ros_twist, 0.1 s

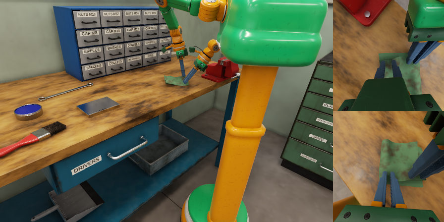R 236 231 900, 2 55 -83, 100 -3 0, 8. L 306 238 919, 0 -24 -97, -100 -3 0, 18. Camera -830 361 1293, 88 -3 -48, -1 -100 4

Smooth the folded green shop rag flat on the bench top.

right_twist: {linear: {x: 0.000, y: 0.000, z: 0.000}, angular: {x: 0.00, y: 0.00, z: 0.00}}
right_gripper: {position: 0.009}
left_twist: {linear: {x: 0.002, y: -0.016, z: -0.021}, angular: {x: 0.00, y: 0.00, z: 0.00}}
left_gripper: {position: 0.018}
